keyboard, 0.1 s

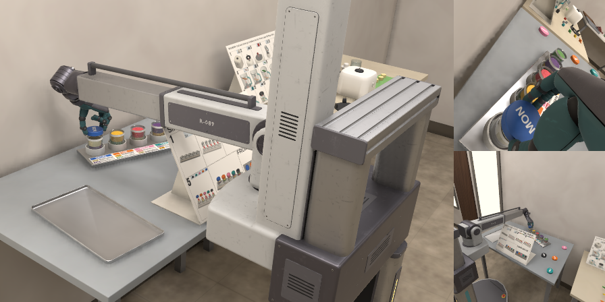R -398 812 1795, 0 100 0, 72 0 69, 51, tips 15 12 122, 25 79 123, 6 78 123, -8 28 65, -17 31 57. Base. Camera 914, 3 44 90, 100 -6 0

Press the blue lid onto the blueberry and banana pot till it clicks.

> f1 x15
